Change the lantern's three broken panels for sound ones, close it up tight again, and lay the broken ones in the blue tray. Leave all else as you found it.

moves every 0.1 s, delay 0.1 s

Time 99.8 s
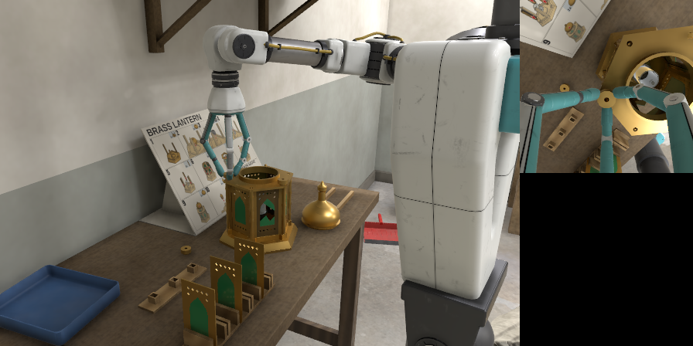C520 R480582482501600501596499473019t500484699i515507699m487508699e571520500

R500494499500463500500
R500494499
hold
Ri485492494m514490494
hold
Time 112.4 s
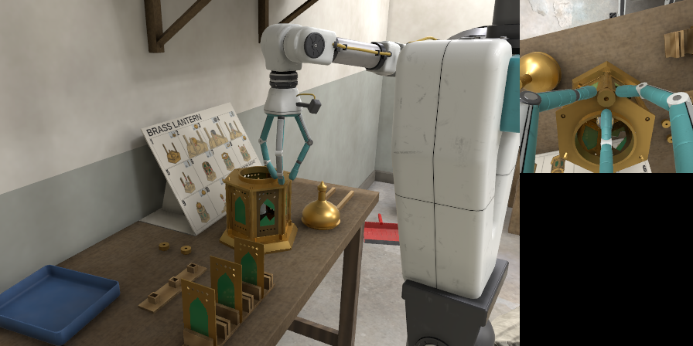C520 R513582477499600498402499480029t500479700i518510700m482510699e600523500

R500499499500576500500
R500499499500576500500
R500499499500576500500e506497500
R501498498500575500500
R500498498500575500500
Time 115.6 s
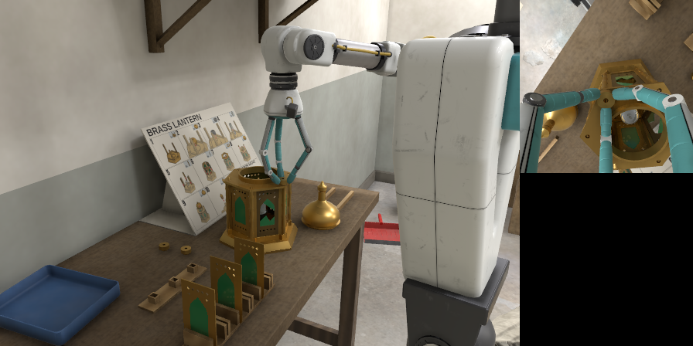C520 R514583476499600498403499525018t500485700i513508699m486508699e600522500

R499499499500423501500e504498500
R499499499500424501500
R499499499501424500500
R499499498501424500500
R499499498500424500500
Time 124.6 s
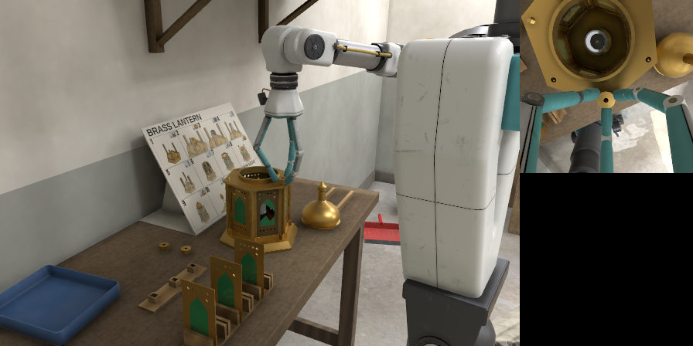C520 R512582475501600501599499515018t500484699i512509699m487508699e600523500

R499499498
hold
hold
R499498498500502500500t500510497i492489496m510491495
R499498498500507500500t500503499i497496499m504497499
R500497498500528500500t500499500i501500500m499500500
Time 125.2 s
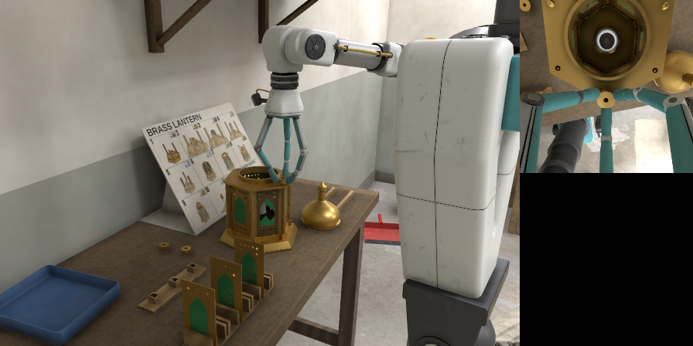C520 R512582475501600501596499529018t500484699i512509699m487508699e600523500

R500496498500550500500t500499500i501501500m499500500
R500496499500567500500t500498500i501501500m498500500
R500496499500573500500t500498500i501501500m498500500e502497499
R500497499500575499500t500497500i502501500m498501500e502496500
R500497498500576499500t500499500
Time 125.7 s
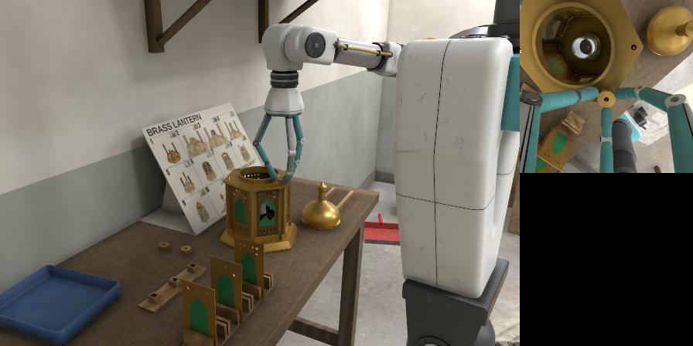C520 R512582475501600500593499462024t500481699i515510700m484509700e600523500

R500499498500576499500i502501500m498501500
R500499498500576500500t500499500
R501499498501576500500t500499500i501500500
R501499498501576500500i501499500e503498499
R500499499500576500500
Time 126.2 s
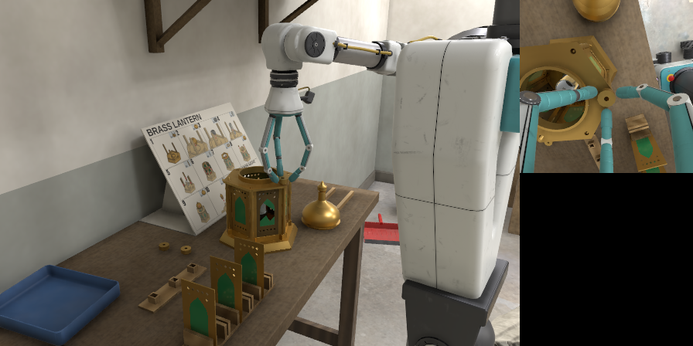C520 R512581477501600499508499400029t500479699i517512700m482511700e600522500

R500498499500576500500
R500499499500576500500
R500499499500576500500e504498500
R500499498500575500500
R500498498500575500500
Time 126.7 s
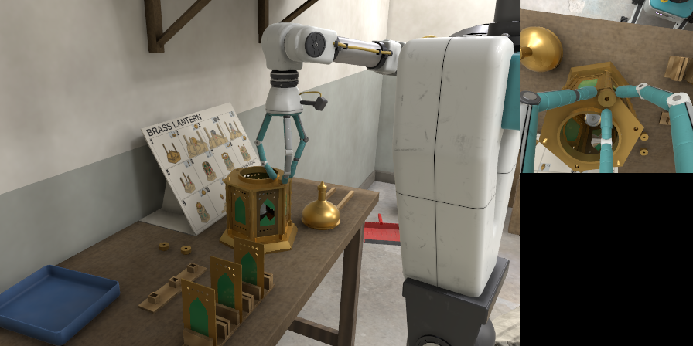C520 R513581477500600498414499449029t500479699i518511700m482511700e600522500

R500498498500576500500
R500499498500576500500
R500499499500576500500e505498500
R500499499500576500500
R500498499500576500500
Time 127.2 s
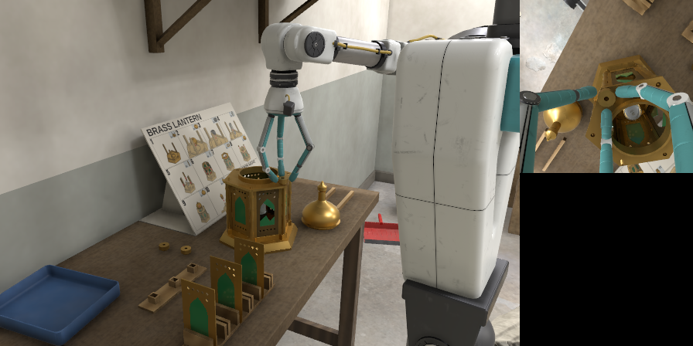C520 R514581476498600499416499554029t500479699i518511700m482511700e600521500

R500499498500576500500
R500500498500576500500
R500502498500575500500e504498499
R500502498500575500500
R500502499501572500500
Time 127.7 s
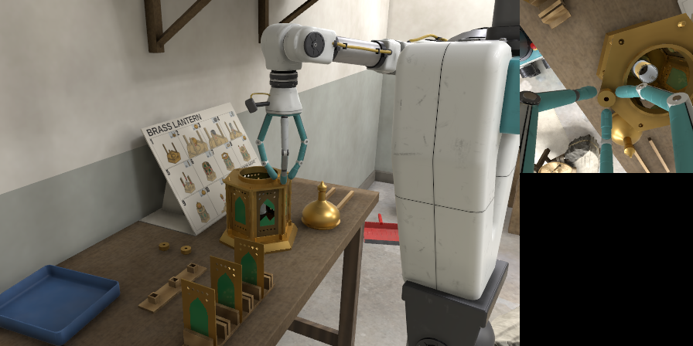C520 R514582475499600501511499599029t500479699i518511700m482511700e600521500

R500501499501551500500i501501500
R500500499500528500500
hold
hold
hold
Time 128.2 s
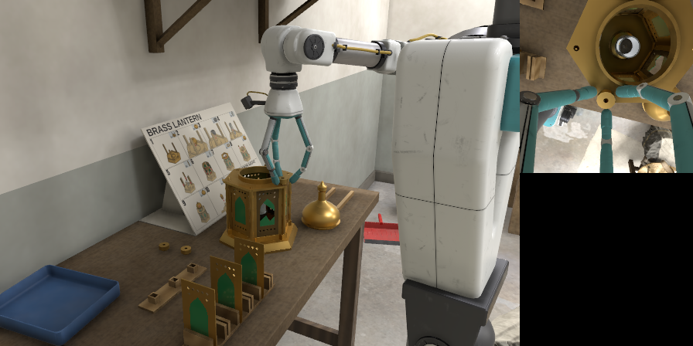C520 R513583475500600501570499571029t500479699i518511699m482511700e600521500

hold
R500499498t500504500i496497500m505497500
hold
Rt500504500i496497500m505497500
Rt500504500i496498500m501499499
Rt500501499i498499499m504498498
Rt500505498i493496497m509494496
Rt500508497i489493495m514492495
Rm513492496
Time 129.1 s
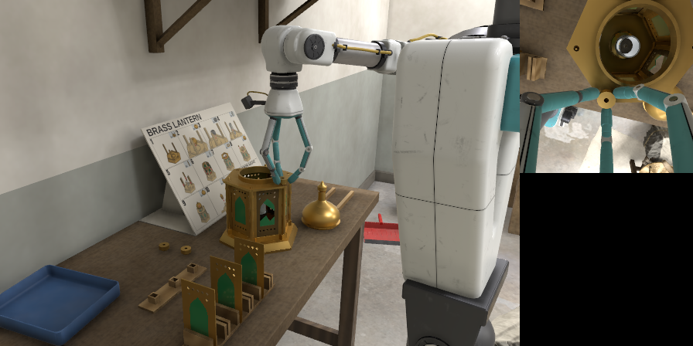C520 R513583475500600501571499571020t500483699i514508699m486508699e600521500

R500498499501487500500m512493496
R500498499501463500500
R500498498500441500500m512494496
R500498498500429500500i490494497e505499500
R500498498500425501500t500508498m513494496
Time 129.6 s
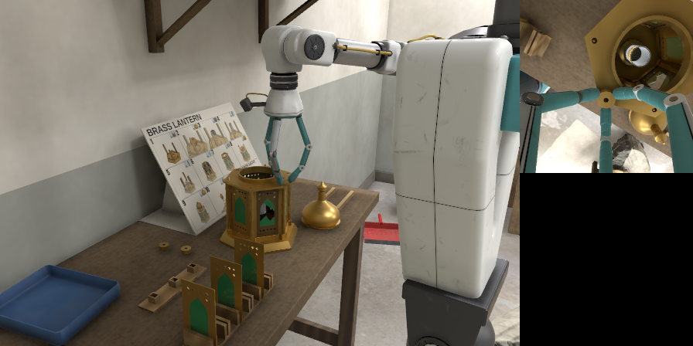C520 R513583475499600502534499594019t500484699i514508699m486507699e600521500

R500498498500424501500t500509497i488492496m515493495
R500498498500424500500t500510497i486491495m517493494
R500499498500424500500t500511497i486490494m518492494
R500499498500424500500e501499499
R500499498500423500500
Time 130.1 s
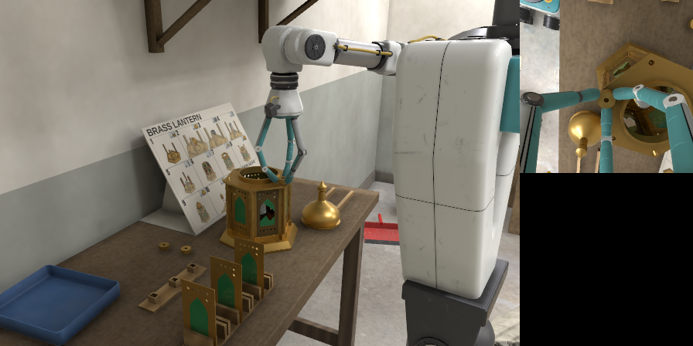C520 R514583476498600500431499572019t500484699i513508699m486508700e600522500

R500498498500423500500
R500499498500424500500
R500499498500424500500
R501498498500424500500e504499500
R501498498500423500500
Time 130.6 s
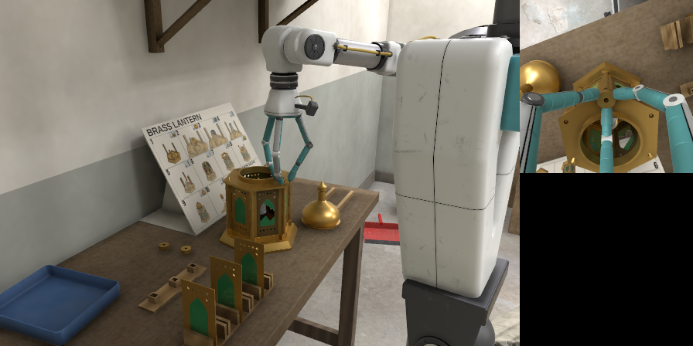C520 R513583477499600498405498470019t500484699i513508699m487509700e600522500

R501498498500424500500m516490493
R501499498500424500500
R501499498500424500500
R501499499501423500500e503499499
R501498499501423500500
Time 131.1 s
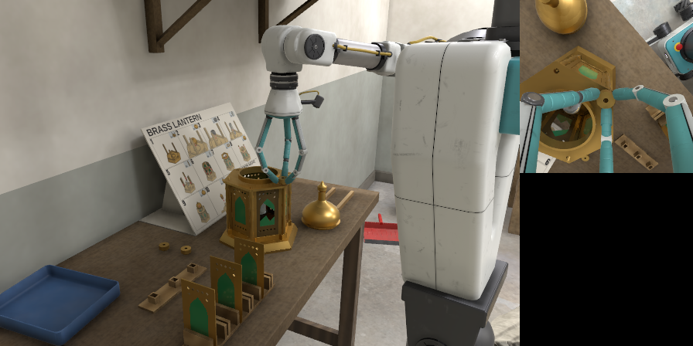C520 R512583477501600498485498401018t500484699i513508699m486508699e600522500

R500498499500424500500
R500498499500424500500i488489495m517491494
R500498499500424500500
R500498499500424501500e504500499
R500499499500424501500
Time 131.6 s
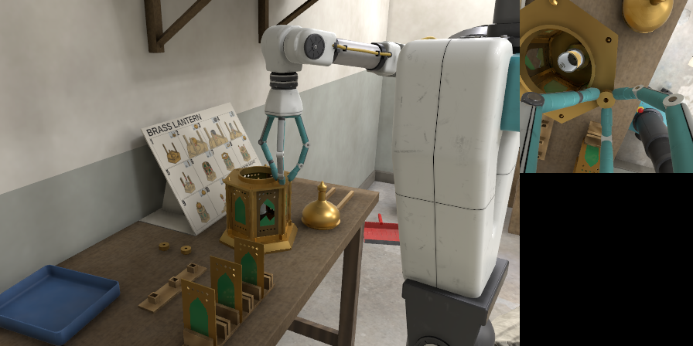C520 R512582475502600500582498443019t500484699i513508699m487508699e600523500

R500499499500424501500
R500499499500437500500
R500499499500460500500
Rt500509497i489490495m513492495
Rt500507497i492492496m511493496
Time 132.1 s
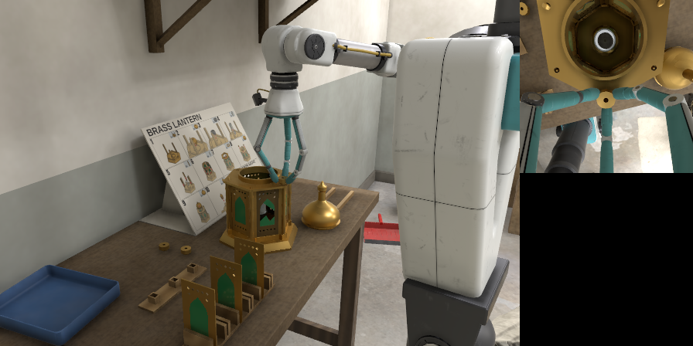C520 R512582475501600501596499527018t500484699i513508699m487508699e600523500

hold
Rm511494496
Rt500506499i494494498m508496498
R499498498501502500500t500502499i498498499m503498499
R499497498501508500500t500499500i501500500m499500500
R500497498501527500500t500499500i501501500m499501500e503496500
R500496499500549500500t500498500i501501500m499501500
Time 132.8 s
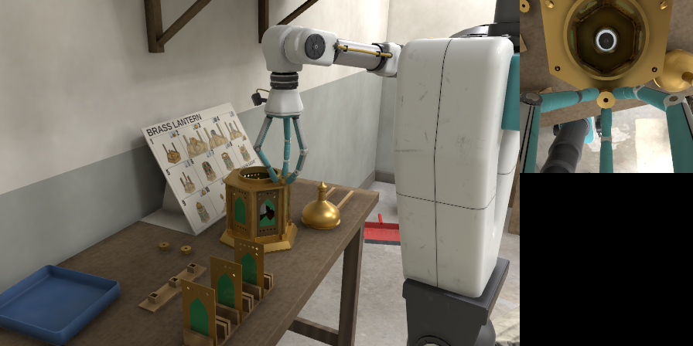C520 R512582475501600502596499527021t500482698i514508699m485508700e600523500

R500495499500565500500t500498500i501501500m499500500
R500496498500571500500
R500497498500573500500
R500498498500573500500t500501500e504498500
R500498498500573500500i501501500m499501500
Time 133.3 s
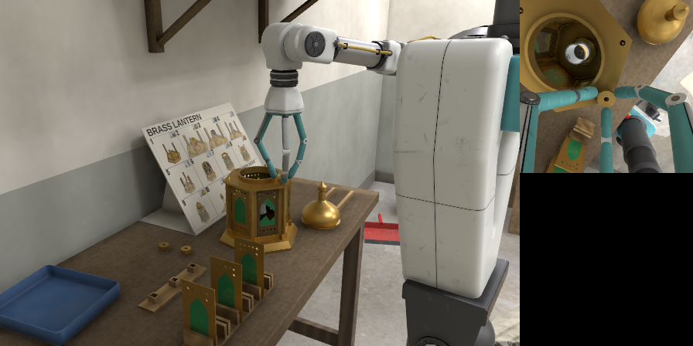C520 R512581476502600501583499445025t500480699i516509699m484509700e600522500

R500499499500573500500t500500501i502501500m498501500
R500499498500574500500t500499501
R500499498500574500500e502498499
R500499498500574500500t500499500
R500499498500573500500
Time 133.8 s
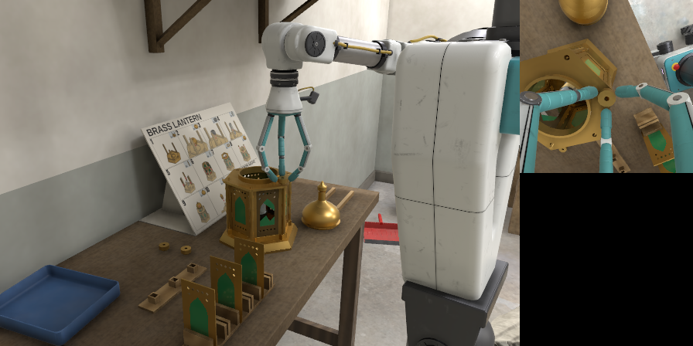C520 R512581477501600499491499400028t500480699i518510699m482510700e600522500

R501499499500573500500t500499500
R501499499500573500500
R500499499500574500500e505497500
R500499498500574500500
R500498498500574500500
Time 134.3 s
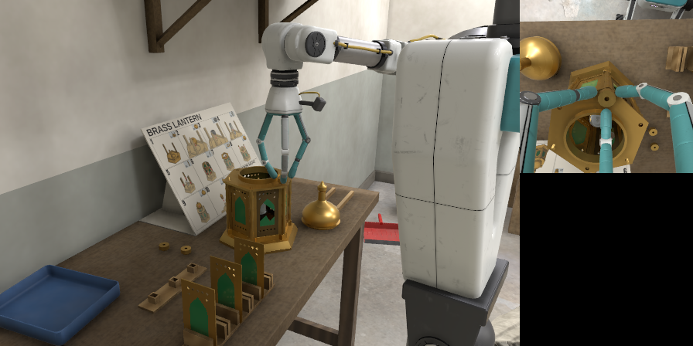C520 R513581477499600498408499460029t500479699i518510699m482510700e600521500

R500498498500573500500
R500498498500573500500
R500499498500573500500
R500499498500574500500e503497499
R500499499500574500500
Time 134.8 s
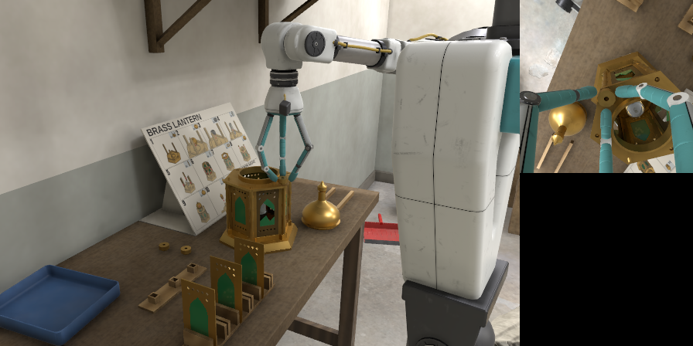C520 R514581476498600500421499562029t500479699i518510699m482510700e600521500

R500500499500574500500
R500502499500573501500
R500502499500573501500
R500502498500569500500e505499500
R500501498500550500500
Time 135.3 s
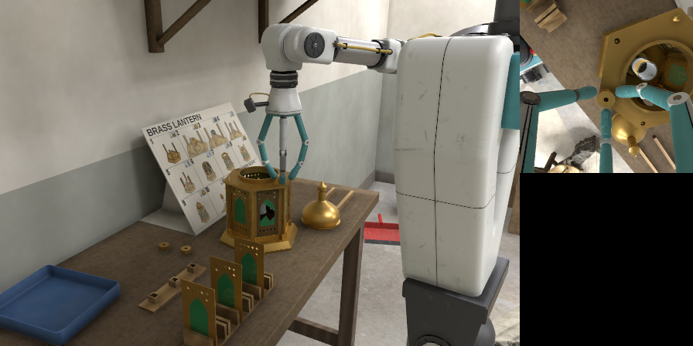C520 R514582475499600501517499599029t500479699i518510699m482510700e600521500

hold
hold
Ri502502501
hold
hold
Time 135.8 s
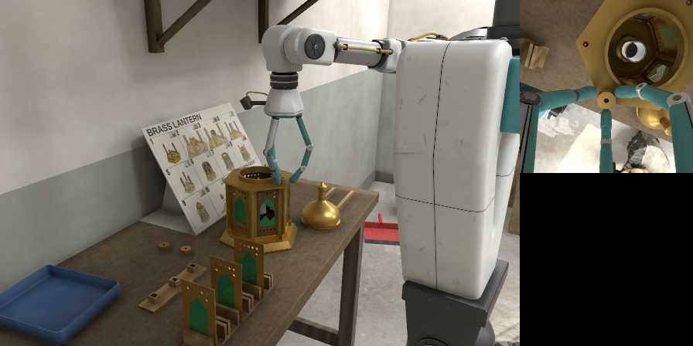C520 R513582475499600502557499582029t500479699i517510699m482510700e600520500

Rt500505500i496498500m506497499
Ri496497500
Rt500505500
Rt500499500i496497500m501500500
R500499498500488500500t500504498i495497498m506497498
R500499498500466500500t500509497i490494496m512493496
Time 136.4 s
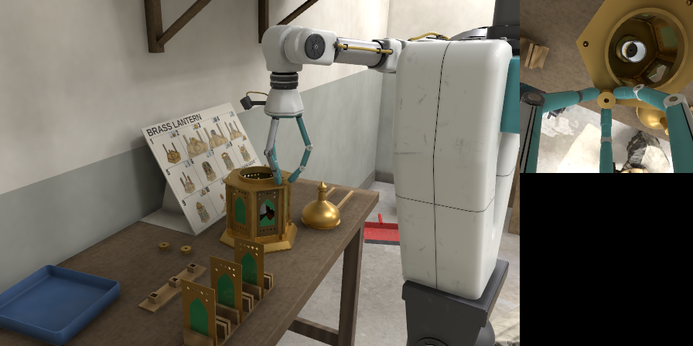C520 R513582475499600502557499582022t500482700i514509700m484509700e600520500

R500499498501446500500i489493495
R500498498501434500500m512494496
R500498498500430500500m513496496
R500498498500429500500i490492496e503499499
R500498498500429500500t500509497i488491495m515495495
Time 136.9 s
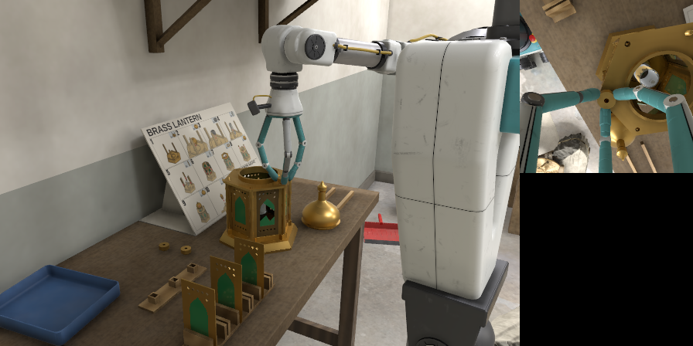C520 R514582475498600501479499598019t500484699i513509699m485507700e600521500

R501498498500429500500t500510497i486490494m517493494
R501498498500429500500t500509497i488491495m515494494
R500498499500429500500t500510497i486490494m517494494
R500498498500429500500i485489494m518493494e504499500
R500498498500428500500
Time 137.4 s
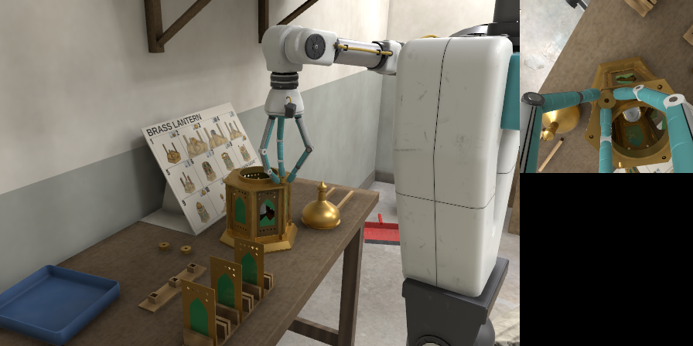C520 R514582477498600499405499532019t500485699i513509699m486508699e600521500

R500498498500428500500m518494494
R501498498500429500500
R501498498500429500500
R501498498500429500500e505499500
R501498498500429500500
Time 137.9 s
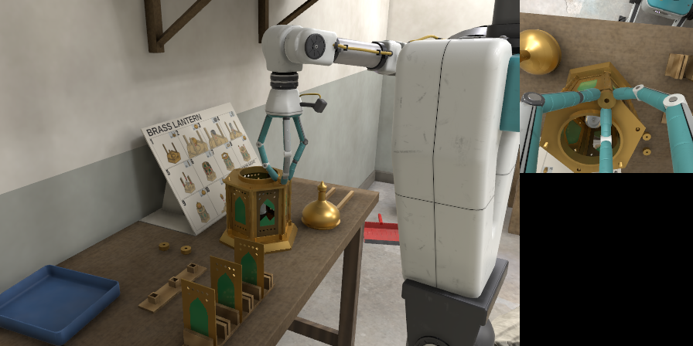C520 R513582477500600498424498434019t500485699i513508699m486508699e600522500

R501498498500429500500
R501498498500429500500
R501498498501428500500
R501498499501428500500e502500499
R501498499501429500500
